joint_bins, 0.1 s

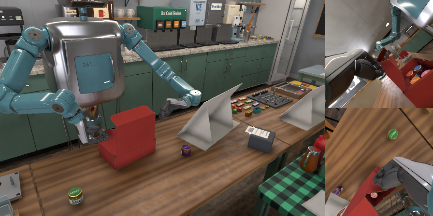R joints 40 40 -40 98 -108 81 -49, 478 -148 200, 11 90 -42, 0 -42 -91, 0, tips 14 45 123, 22 49 125, 4 48 124. L joints 39 32 -36 56 132 -82 -104, 473 157 186, 3 -74 -67, 4 67 -74, 0, tips 14 -47 123, 21 -52 125, 3 -48 124. Torso joints 399. Base. Camera 1191 -490 706, -67 60 -44, 66 75 4

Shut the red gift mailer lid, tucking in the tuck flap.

127 128 127 132 126 128 131 0 128 128 128 128 128 128 128 128 128 126 128 128 134 127 132 130 1 128 128 128 128 128 128 128 128 128 128 128 128 128
